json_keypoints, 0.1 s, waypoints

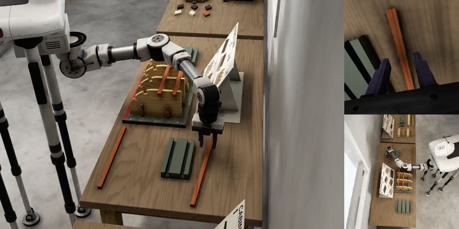R 705 -411 52, 1 0 -100, 91 -42 1, 38. Base. Camera 371 -1663 1125, 13 80 -58, 98 -18 -3
{"arm": {"points": [704.3, -410.3, 171.5, 678.8, -398.4, 51.3, 731.2, -422.9, 51.7]}, "base": [0.0, 0.0, 0.000]}

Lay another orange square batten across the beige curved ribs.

{"arm": {"points": [705.8, -409.7, 147.3, 680.3, -397.8, 27.1, 732.9, -421.8, 27.5]}, "base": [0.1, -0.4, 0.000]}
